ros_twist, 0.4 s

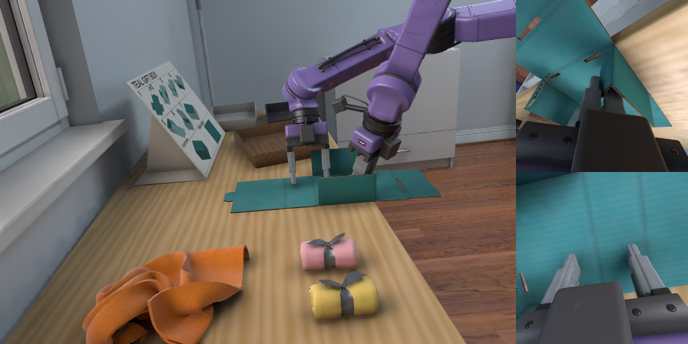R 611 -3 799, -12 36 -93, 95 31 0, 65. L 489 48 829, 32 -25 -91, 46 88 -8, 9. Base. Camera 364 884 1172, 36 -86 -35, -93 -35 -11

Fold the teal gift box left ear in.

right_twist: {linear: {x: 0.000, y: 0.000, z: 0.000}, angular: {x: 0.00, y: 0.00, z: 0.00}}
right_gripper: {position: 0.065}
left_twist: {linear: {x: 0.007, y: 0.017, z: 0.000}, angular: {x: -0.01, y: 0.06, z: 0.39}}
left_gripper: {position: 0.009}
cmd_vel: {linear: {x: 0.000, y: 0.000}, angular: {z: 0.000}}
